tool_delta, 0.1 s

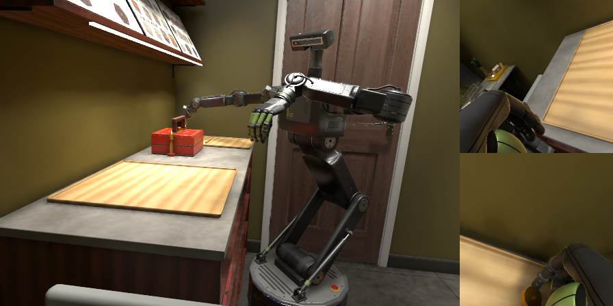R -312 297 1930, 0 100 0, -89 0 46, 12, tips 15 29 124, 15 67 125, 6 44 67, -10 42 60, -21 40 55. L 96 147 903, -16 98 -14, 74 21 64, 24, tips 15 -27 124, 21 -66 125, 4 -67 126, -12 -66 122, -27 -69 109. Base. Camera 1196, 1 22 98, 100 -4 0

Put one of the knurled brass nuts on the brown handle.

R502497499500500500488t501505499i500495499m500500500r500500500l501500500 L500500500500500500501t500500500i500500500m500500500r500500500l500500500 B500500500
